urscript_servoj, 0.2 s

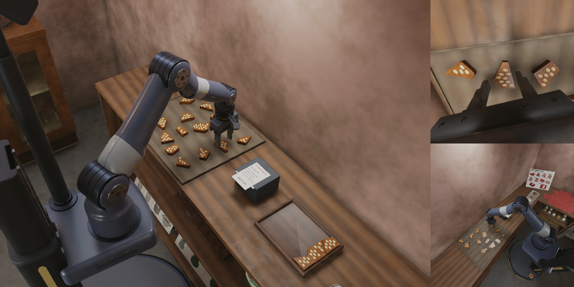R joints -21 57 70 0 53 95, 567 193 47, 0 0 -100, -96 -27 0, 55. Torso joints 497. Base. Camera -22 -787 1130, 35 63 -69, 87 -49 0
servoj([-0.3638, 0.9951, 1.2135, 0.0000, 0.9324, 1.6647])
rq_move(128)
set_torso([0.497])
set_base([0.000, 0.000, 0.0000])

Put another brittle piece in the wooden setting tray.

servoj([-0.3656, 1.0022, 1.2107, 0.0000, 0.9283, 1.6666])
